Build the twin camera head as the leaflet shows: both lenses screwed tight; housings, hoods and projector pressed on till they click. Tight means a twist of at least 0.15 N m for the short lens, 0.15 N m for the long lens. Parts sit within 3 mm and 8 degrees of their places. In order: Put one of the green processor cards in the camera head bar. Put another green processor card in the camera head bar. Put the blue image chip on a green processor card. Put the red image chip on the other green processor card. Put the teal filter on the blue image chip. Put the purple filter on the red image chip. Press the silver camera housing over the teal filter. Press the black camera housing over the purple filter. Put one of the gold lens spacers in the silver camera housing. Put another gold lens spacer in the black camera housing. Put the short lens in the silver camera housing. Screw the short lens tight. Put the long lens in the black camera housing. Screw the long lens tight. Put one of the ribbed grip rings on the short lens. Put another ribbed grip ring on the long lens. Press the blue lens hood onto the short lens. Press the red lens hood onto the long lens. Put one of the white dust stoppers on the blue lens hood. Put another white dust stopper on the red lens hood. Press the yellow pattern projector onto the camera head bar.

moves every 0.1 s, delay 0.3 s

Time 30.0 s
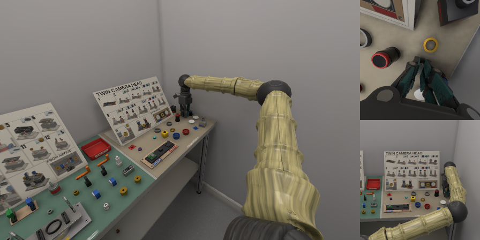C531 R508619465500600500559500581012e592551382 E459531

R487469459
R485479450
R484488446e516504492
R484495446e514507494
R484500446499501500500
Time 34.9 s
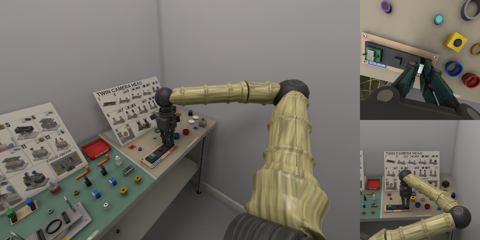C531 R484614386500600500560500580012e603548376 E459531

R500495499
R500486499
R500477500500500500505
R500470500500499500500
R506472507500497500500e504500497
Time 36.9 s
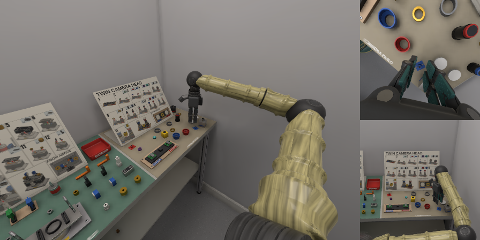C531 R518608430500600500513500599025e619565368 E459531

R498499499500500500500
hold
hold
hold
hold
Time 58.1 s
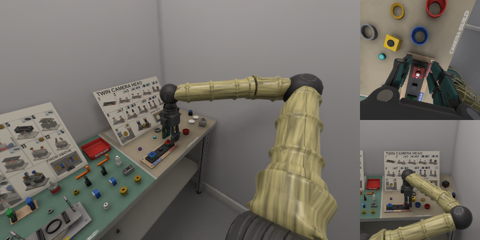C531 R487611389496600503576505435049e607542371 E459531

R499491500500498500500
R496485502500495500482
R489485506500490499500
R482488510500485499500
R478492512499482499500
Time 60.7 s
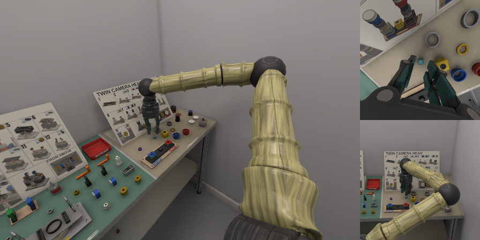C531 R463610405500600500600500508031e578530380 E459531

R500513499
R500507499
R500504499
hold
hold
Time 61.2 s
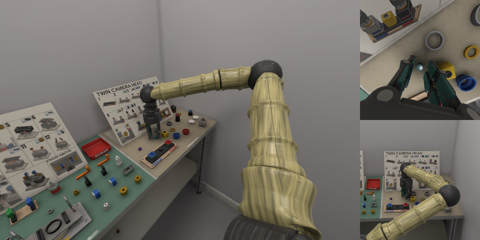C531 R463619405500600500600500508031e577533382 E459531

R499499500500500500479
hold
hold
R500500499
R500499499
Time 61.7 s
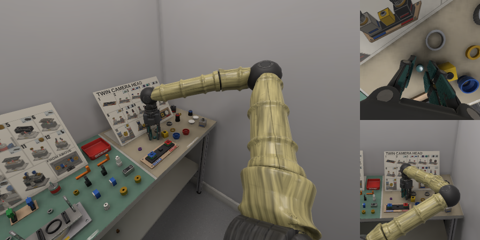C531 R463620405500600500600500508026e577533382 E459531

R500491499500500500494
R500482499500499500504
R500473495500497500500e504495496
R500469489500494500500
R502473476500488500500
R504479462500484499500
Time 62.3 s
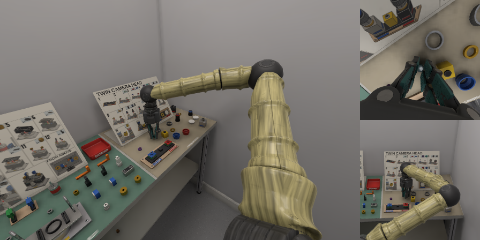C531 R463617405500600500600500509015e578532381 E459531

R505486453500482499500e510497494
R504491450499481499500e510500496
R504497451499482500500e507500497
R504500453499482500500e505499498
R504503458499484500500e503500499
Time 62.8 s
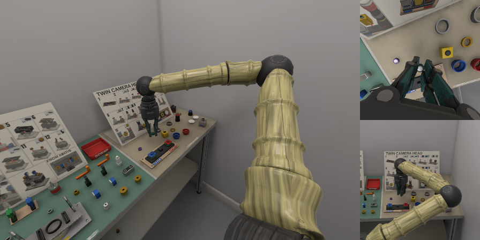C531 R465604390500600501595500531015e583529378 E459531

R503507466499487500500e500501500
R502510479499492500500e499502501
R501510489499495499500e498503502
R500507496
hold
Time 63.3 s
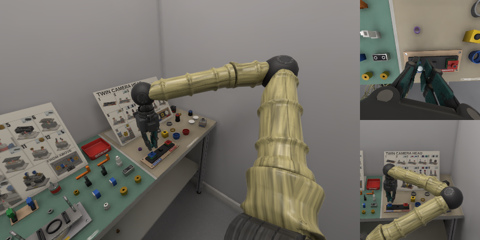C531 R467604367500600501581500558015e585528377 E459531

hold
hold
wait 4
R499502500
R499504500
R499505500
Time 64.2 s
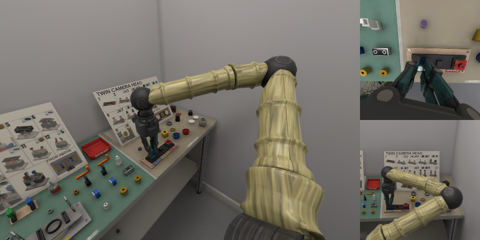C531 R468607364501600500579500562015e585529377 E459531

R500504500
R500503500
R500503499
R500504499
R500503500
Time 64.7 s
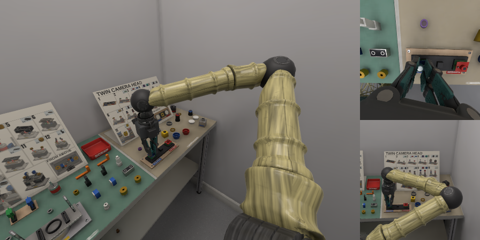C531 R468609364501600500579500562015e584529378 E459531

hold
hold
hold
R499501499500500500511
hold
hold
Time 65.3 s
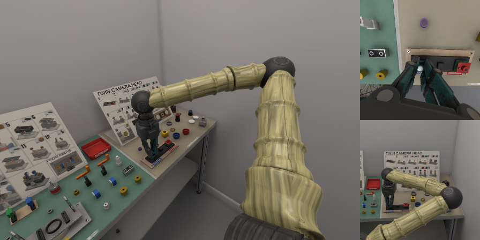C531 R468610364500600500579500562015e584530378 E459531

R500499500
R500495500500500500505
R499489500
R494486505500497500500
R484486513500494500500
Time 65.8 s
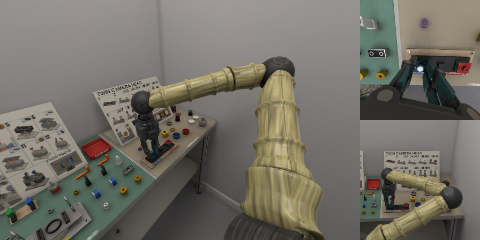C531 R468610364500600500579500562029e584530378 E459531

R475490521500491500500e477493506
R468496527500489500500e470495509
R467503527500489500500e468498510
R470510524500490501500
R479514518501491501500
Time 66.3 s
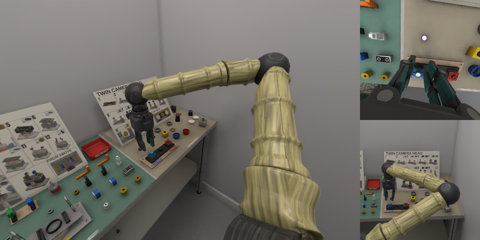C531 R460605371501600500572500569031e579527379 E459531

R490515510501494501500
R496511503501497501500
R499505500
hold
R500500500500500500500
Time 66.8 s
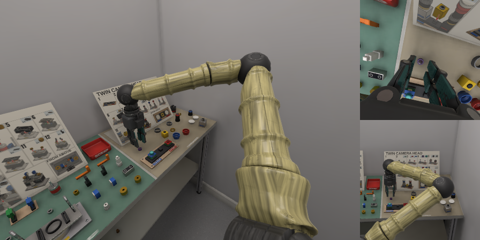C531 R449610381500600500561500580031e565527383 E459531

hold
hold
hold
R501508500
R501517500
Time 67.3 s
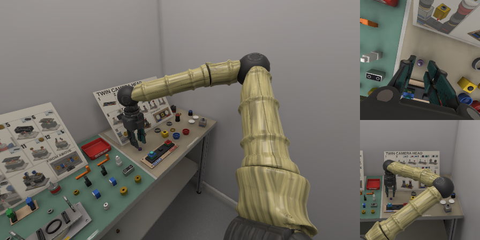C531 R448611381500600500560500580031e565527383 E459531

R500520500e497509505
R500517500
R500511500
R500505500
R499501500
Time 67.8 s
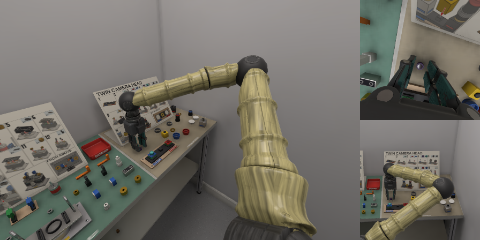C531 R449617381500600500560500580031e564529384 E459531

hold
R500500499500500500478
hold
hold
hold
hold
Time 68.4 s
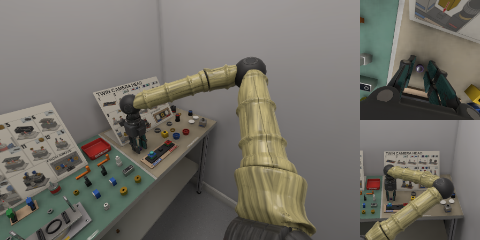C531 R449620381500600500560500580030e564531385 E459531

hold
R500495500500500500504
R500487500
R507478500
R519471502e525499493
R532471504e538505491
R543476505e546511489
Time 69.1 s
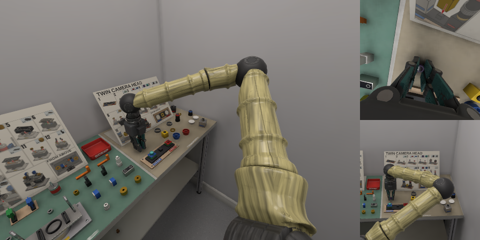C531 R449619381500600500560500580014e564530384 E459531

R548483505e550517488
R549490505e549522488
R545497505e544525489
R538502505
R527506503
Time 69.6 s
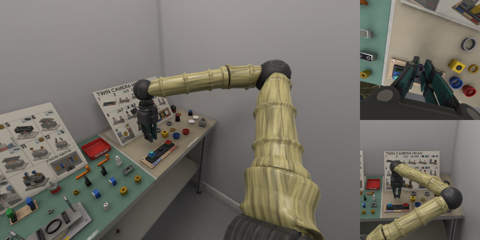C531 R466605384499600500560501580014e586533379 E459531

R515509501
R506508500
hold
hold
hold
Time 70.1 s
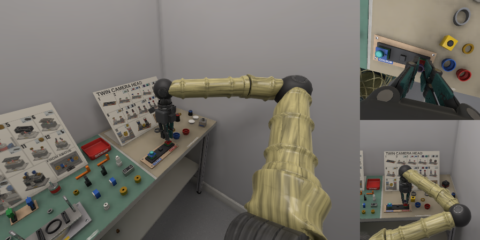C531 R484606386499600500560500580014e603545375 E459531

hold
R500500500
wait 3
R499501499
R499503499
R500504500
R500504500
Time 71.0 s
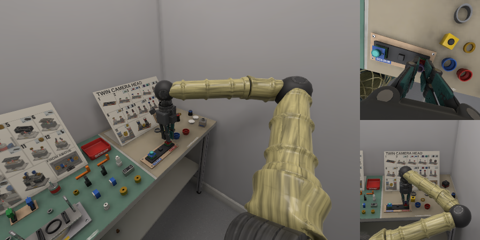C531 R484607386500600500560500580014e603545375 E459531

R500504500
R499504500
R499504500
R500504499
R500503499
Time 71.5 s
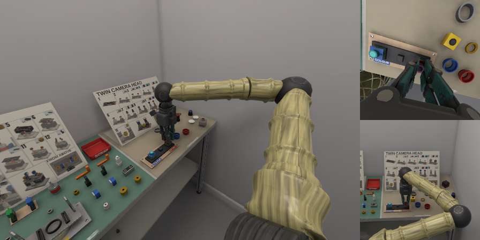C531 R484609386500600500560500580014e603546375 E459531

hold
hold
R500500500500500500511
hold
hold
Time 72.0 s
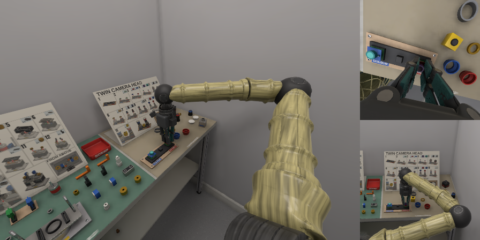C531 R484611386500600500560500580014e603546375 E459531

hold
R500495500500500500530
R501487501
R508481508500499500500
R520481519500497500500e516513494
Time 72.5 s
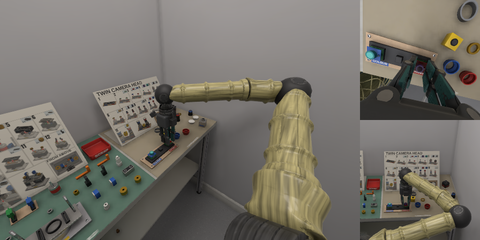C531 R484611386500600500560500580029e603546375 E459531

R531484530500496500500e522522492
R537489537500495500500e525525490
R539492538500495499500e523524490
R540494538500495499500e520525491
R540495540500495499500e518525492
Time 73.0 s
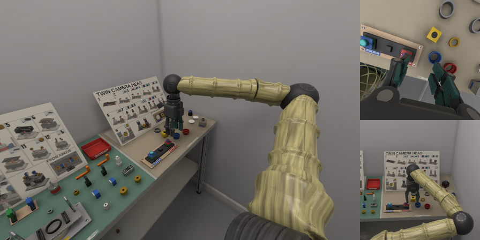C531 R494602396499600500556501583056e610551372 E459531

R540497541501495499500e516522492
R540499540501495499500
R540500539501495499500
R538501538501496499500
R536503536501496499500
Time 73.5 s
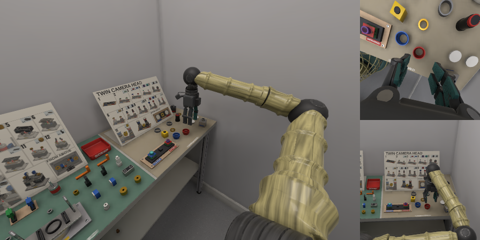C531 R515600418499600500548501588056e620564367 E459531

R529505530501496499500
R520507520501497499500
R510506510
R503502503
hold
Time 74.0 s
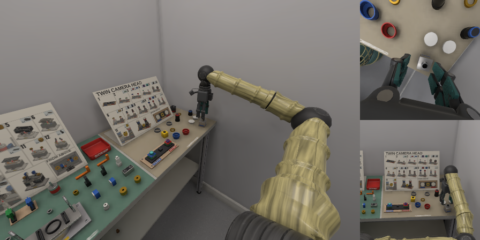C531 R533602436499600500542501591056e625572365 E459531

hold
hold
hold
hold
hold
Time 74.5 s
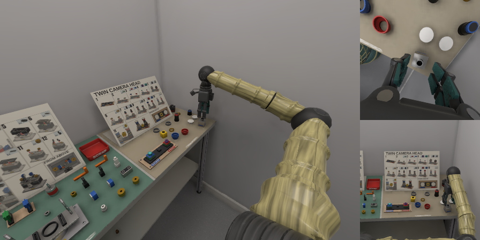C531 R534603437500600500541500591056e623572363 E459531

hold
R499507500
R499515500
R500524500
R500527501
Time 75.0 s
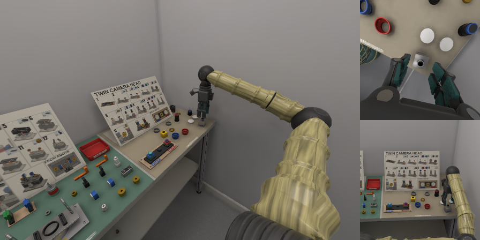C531 R533603437500600501541499591056e623572363 E459531

R501524501
R501518501
R501511500
R499504500
R498500499
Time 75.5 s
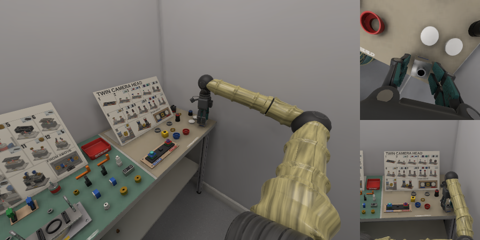C531 R535614438500600500541500591056e626575364 E459531

hold
hold
R498498498500500500473
hold
hold
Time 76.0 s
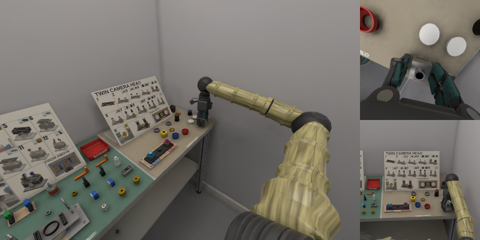C531 R533617437500600500541500591056e625576362 E459531

hold
R499498499
R499491498
R496484495500501500500
R487479485500502500500
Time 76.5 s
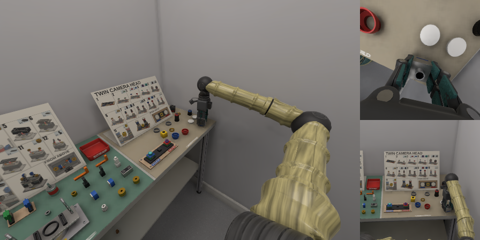C531 R533616437500600500541500591041e624576362 E459531

R477478474500502500500
R468480466500503499500
R464484462500503499500
R462487460499503500500
R462490459499503501500
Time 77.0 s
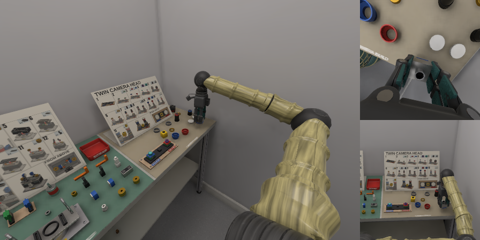C531 R526607429500600501543499590041e623573363 E459531

R462492459499503501500
R463494460499504500500e488484507
R463496461499504501500
R464498462499503501500
R465498461499503501500
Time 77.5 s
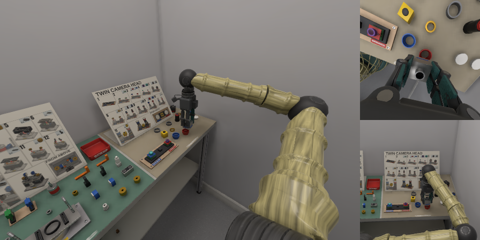C531 R507601408501600501549499587041e619561368 E459531

R463497459500504501500
R461497458500504500500
R461498459499503500500e469471509
R463500461499503501500e468473508
R465502463499503501500e467474507
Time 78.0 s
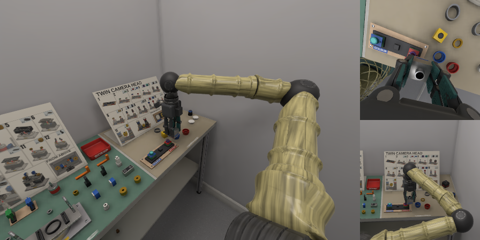C531 R488600387501600501555499584041e608548372 E459531

R469503466500503501500
R474505473
R484506483499501501500
R492507491499501501500
R497505496
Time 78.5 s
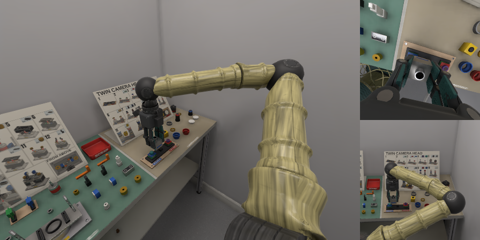C531 R472600369501600501559499581041e591531376 E459531

hold
hold
hold
R499500500
hold
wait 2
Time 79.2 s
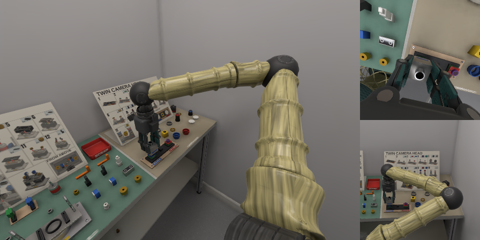C531 R468602364500600500560500580041e585528377 E459531

hold
R500500499
R499502500
R499504500
R499505500
R500505500
R500505500
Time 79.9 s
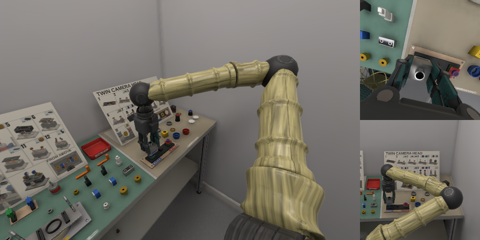C531 R467603364500600500560500580041e585528377 E459531

R500505500
R500505499
R500505499e500505503
R500505500
R500505500
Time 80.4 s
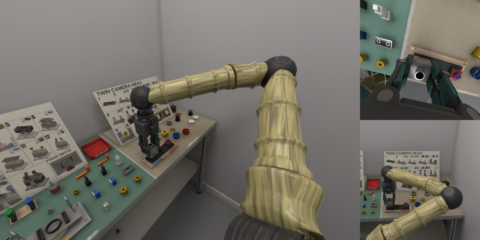C531 R467606364500600500560500580041e585529377 E459531

R500505500
R499505499
R499505500
R500505500
R500505500
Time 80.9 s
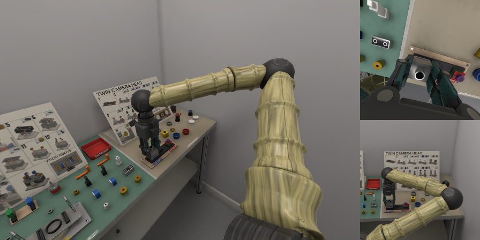C531 R468609364500600500560500580041e584531378 E459531

R500506499
R500506500
R500509500
R500511500
R500511500
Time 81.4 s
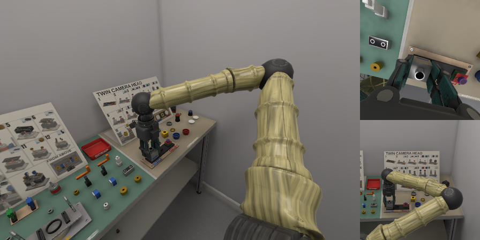C531 R467612364500600500560500580041e584531379 E459531

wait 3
R500510500
R500508499
R500506499
R499504499
R499503499
